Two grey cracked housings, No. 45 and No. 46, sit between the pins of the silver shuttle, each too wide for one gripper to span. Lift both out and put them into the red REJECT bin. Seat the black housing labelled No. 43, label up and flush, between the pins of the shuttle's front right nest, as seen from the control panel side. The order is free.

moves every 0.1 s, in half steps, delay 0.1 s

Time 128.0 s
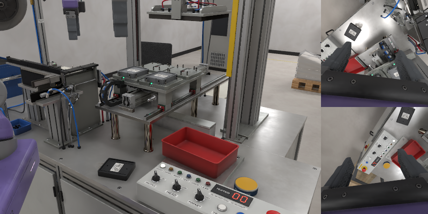C522 R481524421500600500483500599094e431503380 L426539516500600500483500598094e367494470

hold
R500506500e500506500 L500506500
R500520500e500520500 L500520500e500520500
R500536500e500534500 L500536500e500534500
R500546500e498538497 L500546500e500542500
R500550500e497538492 L500548500e499542498
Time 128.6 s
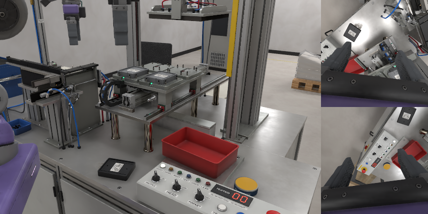C522 R482531421500600500483500599094e431509380 L426547516500600500483500598094e367500470

R500546500e499538496 L500546500e499540498
R500534500e502542503 L500536500e500540500
R500520500e505538509 L500520500e501532502
R500506500
hold
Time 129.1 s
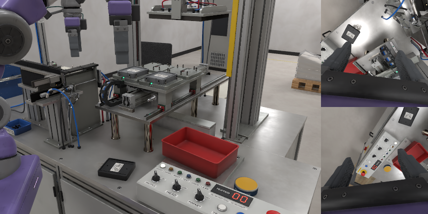C522 R481539421500600500483500599094e431518380 L426554516500600500483500598094e367509470

hold
hold
L502502503500500500460
L517504509500496497460
L536508517502490493460
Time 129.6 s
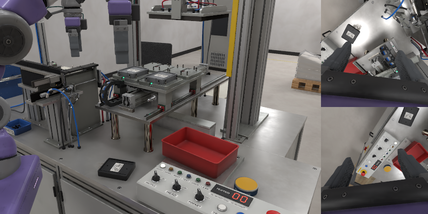C522 R481539421500600500483500599094e431518380 L427555516501600500481500598090e369509471

L559512530503484488460
L577516539503478485460
L583518544506474482461
L585518543508474481500
L582516543510472480500
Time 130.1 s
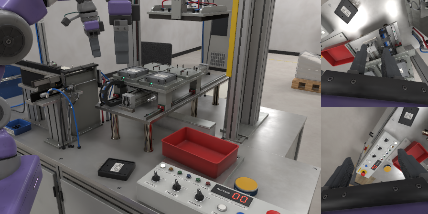C522 R481539421500600500483500598094e431518380 L447559526514599506462500592022e380511478

L580514544511472479500
L577514543512472480500
L576516542514472482500
L577516543514472482500
L576516545514472482500
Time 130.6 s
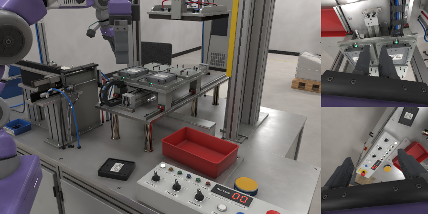C522 R481539421500600500483500598094e431518380 L469563538528594522438500579022e391515483

L576520547515472483500
L578524551516472485500
L576532552517472486500
L569538552516474488500
L552542543513484490500
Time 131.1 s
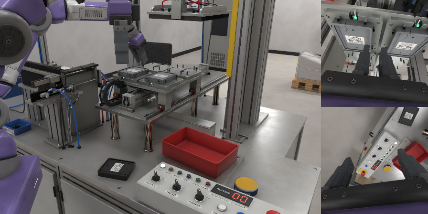C522 R482539421500600500483500598094e431518380 L489571551531585542420500560022e407523487

L530538532509492495500
L511522517
hold
L500500500
hold
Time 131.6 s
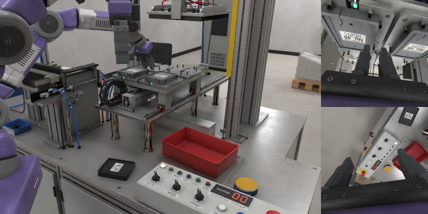C522 R481539421500600500483500599094e431518380 L493576555532583546418499557022e411527489

L501502502
L510514510499500498500
L518526516
L516530518
L511524514500500500478
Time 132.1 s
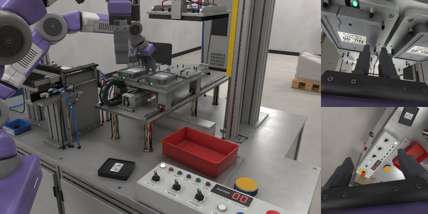C522 R482539421500600500483500598094e431518380 L496581558532583546418500557022e415530491

L505514506
hold
hold
hold
hold
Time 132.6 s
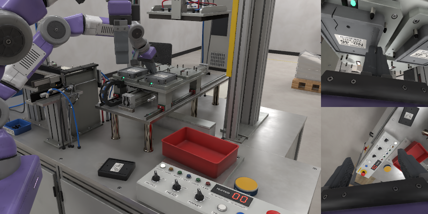C522 R481539421500600500483500598094e431518380 L497583559532583545418500557004e416532491

hold
L501486502
L501470502
L503452495
L510442487500502500500
L529448469
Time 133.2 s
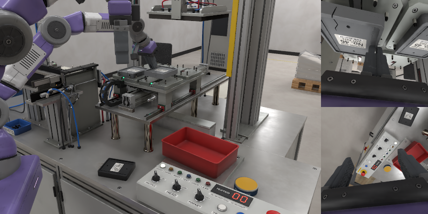C522 R481539421500600500483500598094e431518380 L498573558532583545418500558004e417532490

L547462450500502500500
L562482433500502500500
L569496423500502500500
L569512420500504500500
L569524423
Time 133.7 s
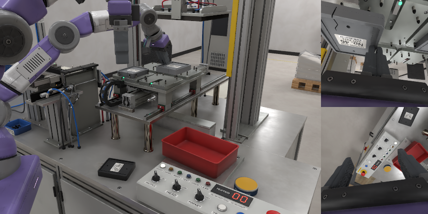C522 R481539421500600500483500598094e431518380 L514569540533583544420500560004e428536482

L564538426500504500500
L560548427500504500500
L555558431500504500500
L552566436500504500500
L545574441499504498500
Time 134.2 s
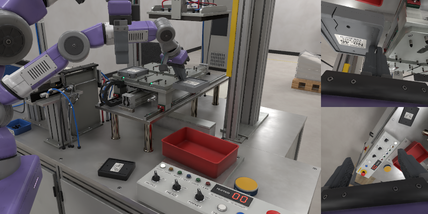C522 R481539421500600500483500598094e431518380 L530583520534583543422500562004e438543474

L542580444499504498500
L539582446500504500500
L539584446500504500500
L537586450
L534588453500504500500
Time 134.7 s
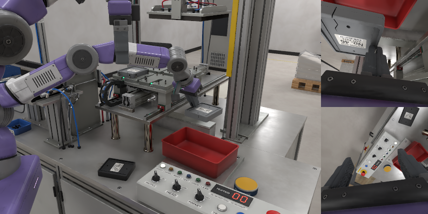C522 R481539421500600500483500598094e431518380 L541607505536583542424500565004e446552467

L531590458
L526590465499504498500
L517578476
L507560489e510532500
L502532496e505518506
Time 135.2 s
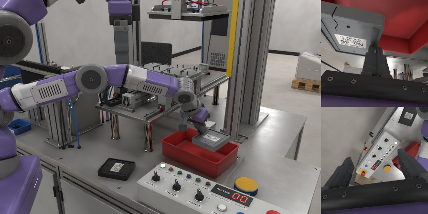C522 R482539421500600500483500599094e431518380 L546629497537583541425500566004e452565463

hold
hold
L500500500
L500502500
L500514500
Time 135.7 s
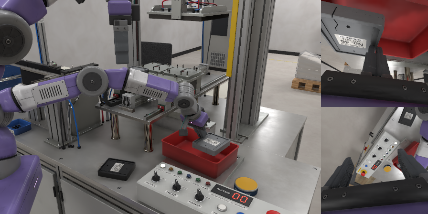C522 R481539421500600500483500598094e431518380 L547630497537584541425501567004e452566464

L500530500502500499500
L501550502
L501560502
L501560502
L500550500
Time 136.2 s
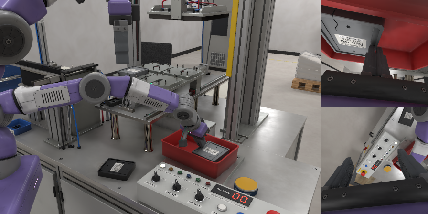C522 R482539421500600500483500598094e431518380 L547643497537583541425500567004e454573463

L500536500
L500524500500500500514
L500514500500500500513
L500506500
hold
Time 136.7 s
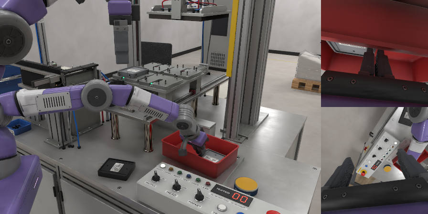C522 R481539421500600500483500598094e431518380 L547649497537583541425500567018e454577463

hold
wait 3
L500492500
L497482500500500500505
L494462502
L485446504500498500500
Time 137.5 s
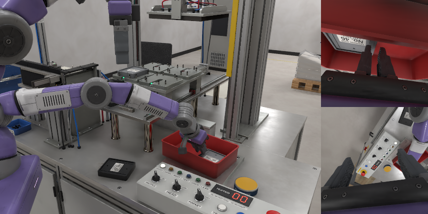C522 R482539421500600500483500598094e431518380 L546645497537583541425501567017e454573463

L471428508
L453420514498498501500
L442418520498498501500
L435422521
L433424522500496503500
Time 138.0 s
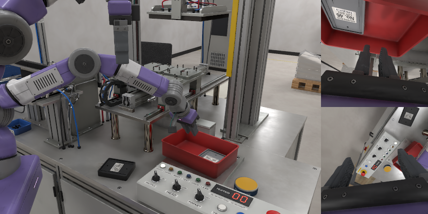C522 R481539421500600500483500598094e431518380 L533624501537583542424501565022e443546467

L432424523
L431426526498496501500
L430426527
L429428530500498503500
L432430533498496504500e430454524
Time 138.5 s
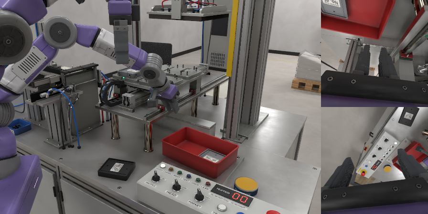C522 R481539421500600500483500598094e431518380 L514604509535584542423501563022e425527471

L433432538
L433432545498496501500
L436434551
L439438555500496503500
L443444563
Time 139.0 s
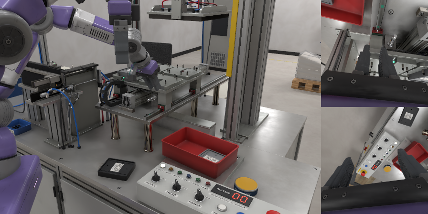C522 R481539421500600500483500598094e431518380 L496585522533585542420500561022e408518477

L446446570498496501500
L449450578
L455454581498498501500
L461462587500498503500
L466470590
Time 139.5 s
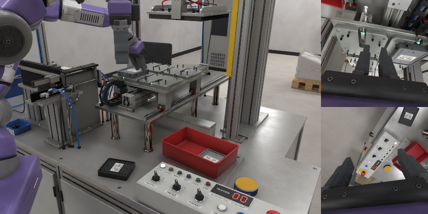C522 R481539421500600500483500598094e431518380 L483572543530586542419500559022e401517482

L475484591500498500500
L484500586500496500500
L496518567
L508530542
L506520521
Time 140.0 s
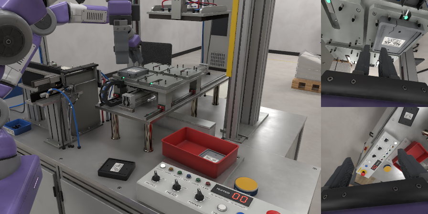C522 R481539421500600500483500598094e431518380 L481574563529586542418500557022e407525490

L502506506
hold
hold
L505512506
L510524513
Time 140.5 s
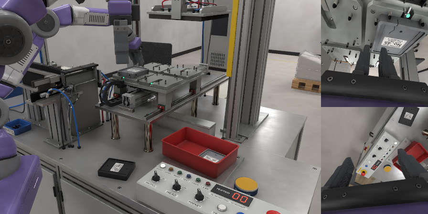C522 R481539421500600500483500598094e431518380 L481575564529586543418500557022e407526490

L512530516498500501500
L512530516
L510526513
L506518508500500500478
L504508505
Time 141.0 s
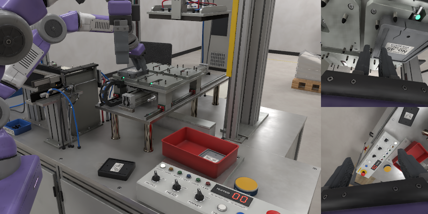C522 R481539421500600500483500598094e431518380 L484582568529586542418500557022e412530493

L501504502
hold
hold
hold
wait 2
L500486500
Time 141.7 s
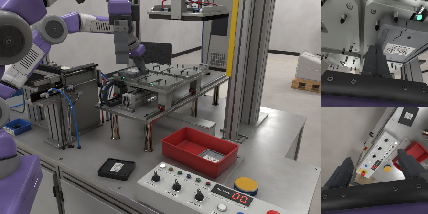C522 R481539421500600500483500598094e431518380 L484583568529586542418500557004e412531493

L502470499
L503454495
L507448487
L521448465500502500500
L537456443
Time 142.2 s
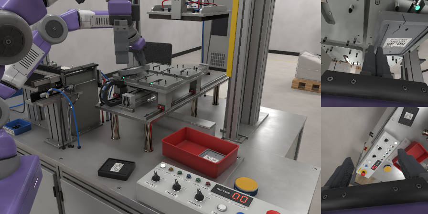C522 R481539421500600500483500598094e431518380 L485573566529586542418500557006e413530491

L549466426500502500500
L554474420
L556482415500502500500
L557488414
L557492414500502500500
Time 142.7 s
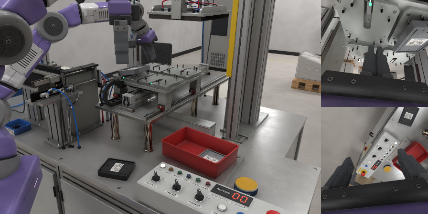C522 R481539421500600500483500598094e431518380 L499565544530586541419500559005e419527482

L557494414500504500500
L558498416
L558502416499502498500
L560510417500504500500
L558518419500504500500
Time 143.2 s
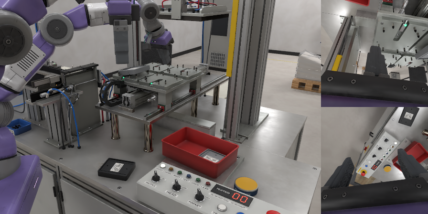C522 R481539421500600500483500598094e431518380 L515564521531586540421500561000e428530472

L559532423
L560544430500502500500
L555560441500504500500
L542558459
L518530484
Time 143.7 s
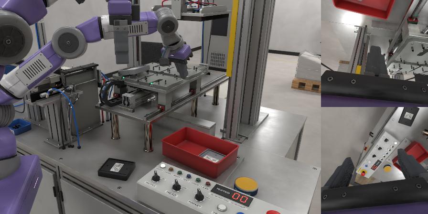C522 R482539421500600500483500598094e431518380 L530576501532586540423500563000e439539464

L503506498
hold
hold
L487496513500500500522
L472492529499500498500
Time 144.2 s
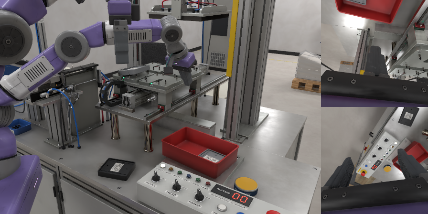C522 R482539421500600500483500598094e431518380 L531578501532586539423500563000e438538464

L451484551498498497500
L437480565496498495500
L430478573495498494500
L427478575495498494500
L425478577495498494500
